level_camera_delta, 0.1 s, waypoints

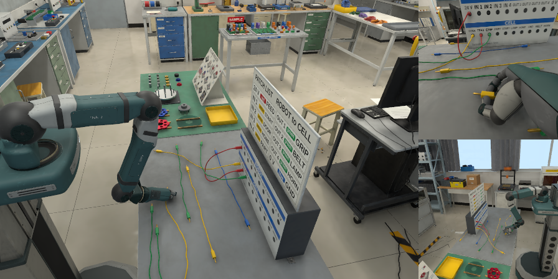R -176 892 832, 14 72 68, 98 0 -20, 2, tips 18 34 106, 19 58 108, 7 44 68. Base. Camera 889, 1 58 81, 100 -1 0

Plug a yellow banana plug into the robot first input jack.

R500501501500500500498t501509495i502490495m500500498 B500500500
